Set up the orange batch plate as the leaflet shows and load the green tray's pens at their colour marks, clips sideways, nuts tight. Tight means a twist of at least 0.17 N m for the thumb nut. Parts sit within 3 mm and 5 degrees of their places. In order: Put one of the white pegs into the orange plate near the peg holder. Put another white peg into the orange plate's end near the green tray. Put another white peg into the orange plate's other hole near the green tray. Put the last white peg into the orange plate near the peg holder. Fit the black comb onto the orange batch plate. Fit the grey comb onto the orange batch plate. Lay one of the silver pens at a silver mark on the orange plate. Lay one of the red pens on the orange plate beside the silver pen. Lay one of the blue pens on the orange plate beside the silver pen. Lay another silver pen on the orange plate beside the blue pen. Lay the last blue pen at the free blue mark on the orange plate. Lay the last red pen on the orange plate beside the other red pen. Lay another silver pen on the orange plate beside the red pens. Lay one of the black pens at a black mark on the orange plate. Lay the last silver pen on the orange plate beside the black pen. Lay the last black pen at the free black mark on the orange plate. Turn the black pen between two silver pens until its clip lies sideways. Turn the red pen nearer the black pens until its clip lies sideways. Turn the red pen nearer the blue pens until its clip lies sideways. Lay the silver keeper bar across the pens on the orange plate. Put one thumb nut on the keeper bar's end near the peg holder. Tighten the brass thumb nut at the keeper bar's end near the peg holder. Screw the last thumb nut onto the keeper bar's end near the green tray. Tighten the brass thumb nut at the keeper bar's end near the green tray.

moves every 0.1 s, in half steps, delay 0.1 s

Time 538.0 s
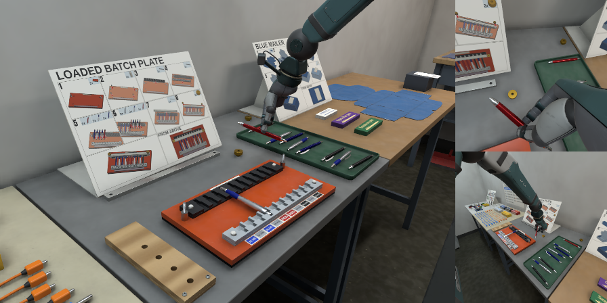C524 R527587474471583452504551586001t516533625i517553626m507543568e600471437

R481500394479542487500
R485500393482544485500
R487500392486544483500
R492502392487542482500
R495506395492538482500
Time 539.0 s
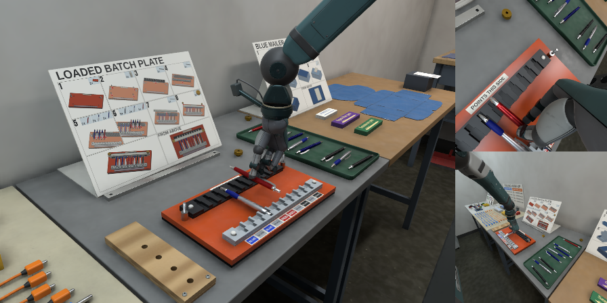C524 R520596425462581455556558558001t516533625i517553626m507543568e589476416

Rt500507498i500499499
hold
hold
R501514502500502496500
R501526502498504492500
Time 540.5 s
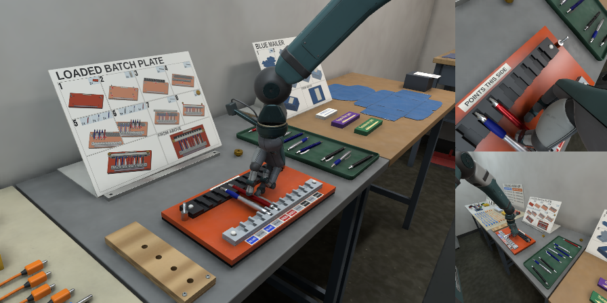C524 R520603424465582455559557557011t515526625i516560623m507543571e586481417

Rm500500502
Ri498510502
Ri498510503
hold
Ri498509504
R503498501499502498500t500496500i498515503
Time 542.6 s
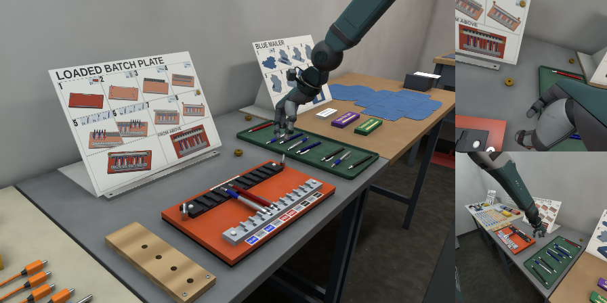C524 R544592484491595469455523586015t515526624i515568626m507543574e608467442

R558500573541454495500
R560504569542458492500
R557510569538466490500
R547526563526482492500
R536540555511498496500
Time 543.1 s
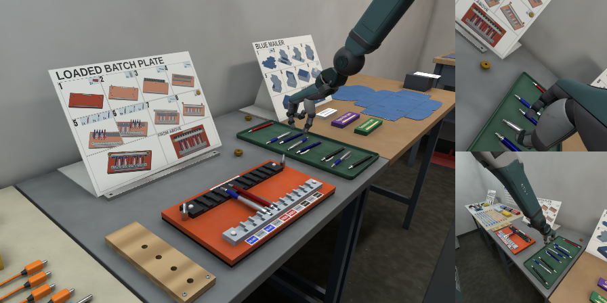C524 R559594503502600501429501571015t515526624i515568626m507543574e614468450

R526540545503504498500
R519530533502506499500
R511516515
hold
hold
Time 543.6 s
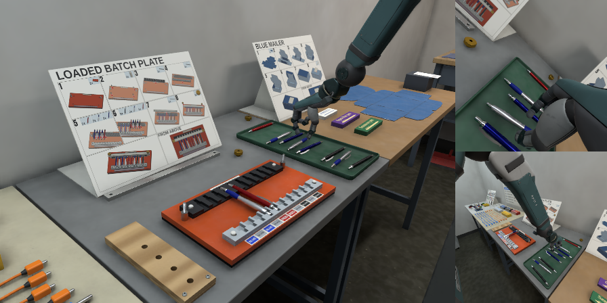C524 R562601510503600503431500573015t515526624i515568626m507543574e614473455

R513508490
R526518481
R530524476
R528528477
R518528487
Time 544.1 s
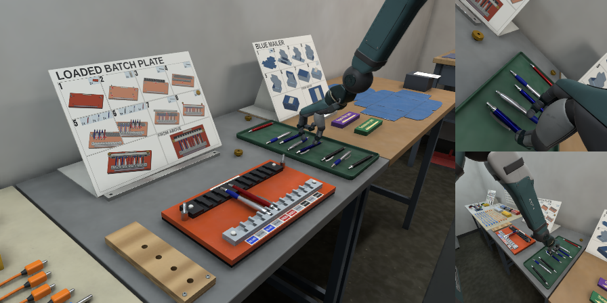C524 R569607505503600503432500573015t515526624i515568626m507543574e614474456

R507526496
R502514499500500500500
hold
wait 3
Rt500505500i501494500
hold
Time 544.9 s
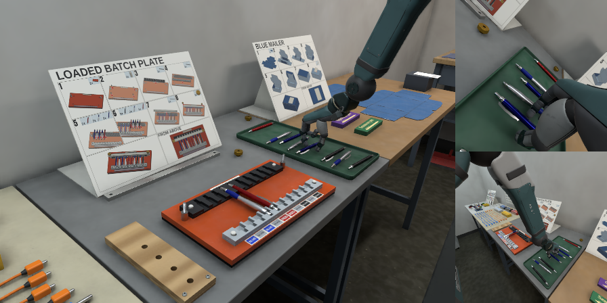C524 R569609505503600504432500573015t515526624i515568626m507543574e613476457

Rt500505500i501493500
Rt500504500i501492499
Rt500504500i501491499
Rt500504500i501491499
Rt500504500i501493499
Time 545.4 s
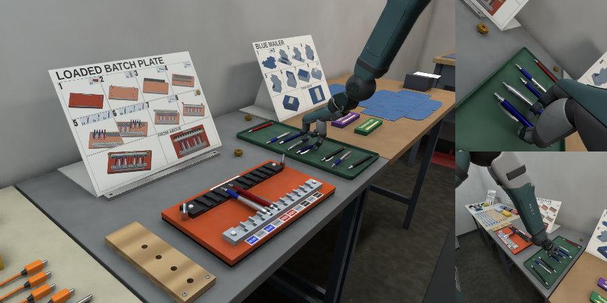C524 R569609506503600504432499573004t516533624i516562626m507543574e613476457

Rt500504500i501492499
Rt499505500
Rt500502499
Rt500503499i501494498m500500498
R502502499m500500497
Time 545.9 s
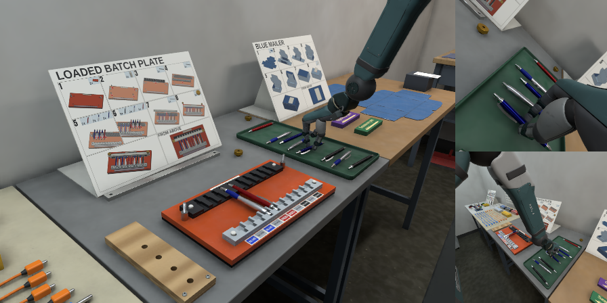C524 R569608506503600504432499573000t515536625i516559627m507543574e613476457

Rt500503499m500500497
R501498497m500500497
R501494497
R500490500
R500484500
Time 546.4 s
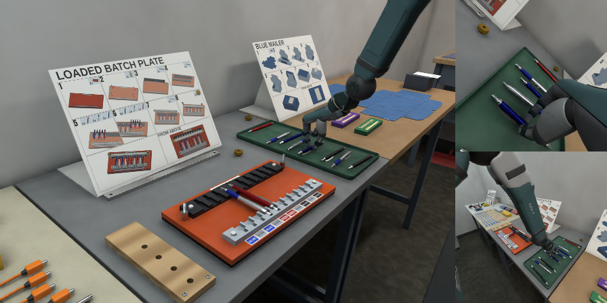C524 R569608505503600503432500573000t515535625i516557626m507543570e614475457

R500480500
R500480500
R500488500t501504499i500496499m500500499
hold
hold
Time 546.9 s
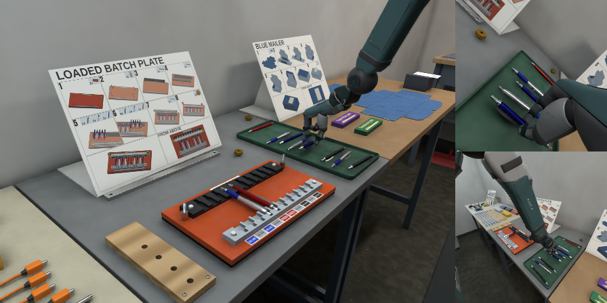C524 R569604505503600503432500573000t515535625i516557626m507543569e615472455

R500476500
R495452496499498498500
R477446472498486492500
R458452446497474486500
R445462428496464481500
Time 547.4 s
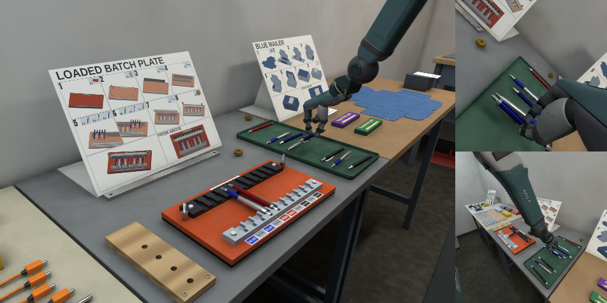C524 R566595501507600503427503568000t515535625i516557626m507543569e616465448

R439470417497458479500
R439474413497456479500
R437478409497456479500
R429486412497454479500
R424496415497454479500
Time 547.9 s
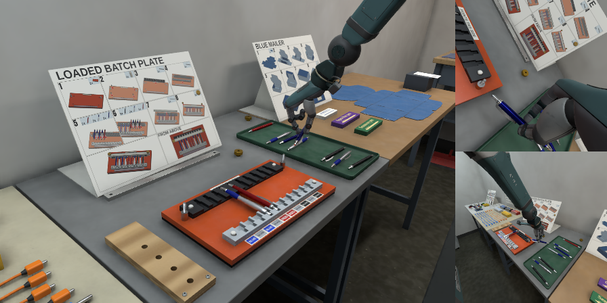C524 R551587480524597507408521534000t516535625i516557626m507543569e610461436

R421502414497454479500
R423502413498454480500
R428502410498454480500
R431500408499454482500
R437500405499454482500
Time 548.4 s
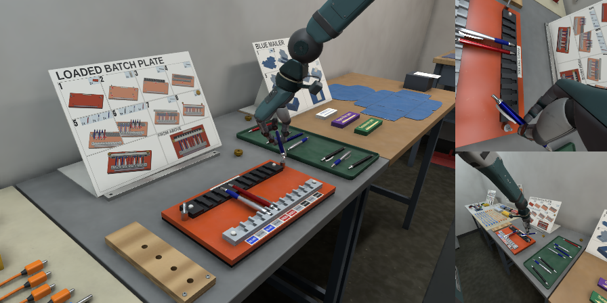C524 R532587457537591519408539493000t516535625i516557626m507543569e598468427

R442502402499454482500
R445502400499454482500
R450502400499456482500
R456502398500456484500
R460506401500458484500
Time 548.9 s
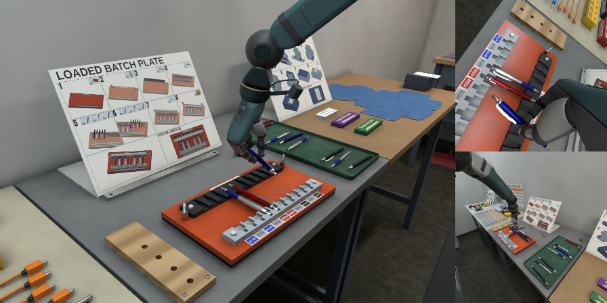C524 R518587432540584536428553456000t516535625i516557626m507543569e587478414

R464524417500468488500
R469544433500478496500
R475546452500488500500
R482536469500494500500
R489520485
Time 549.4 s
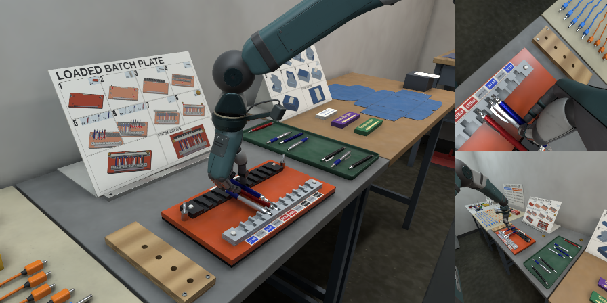C524 R509595413537582545444558441000t516535625i516557626m507543569e579491406

hold
hold
R503500501
hold
R500502500
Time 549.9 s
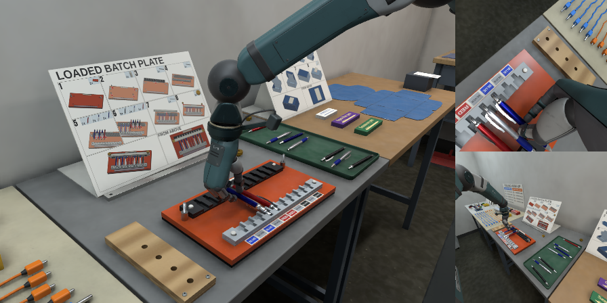C524 R509597412537582545444558441000t516535625i516557626m507543569e579492405

R499512498501500497500
R498524497499500494500
R496528498
R497524499501498497500i500498499
R500512500t500501500i500499500
